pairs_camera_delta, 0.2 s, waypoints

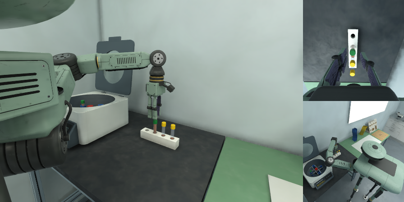R 19 57 699, -2 96 27, 54 -22 81, 39. Base. Camera 385, 2 -96 -27

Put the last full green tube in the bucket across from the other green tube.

position x=+0 y=+1 z=+0 rotation rx=+0.0 ry=+0.1 rz=-0.1 | base forward=+0 left=+0 turn_left=+0.0
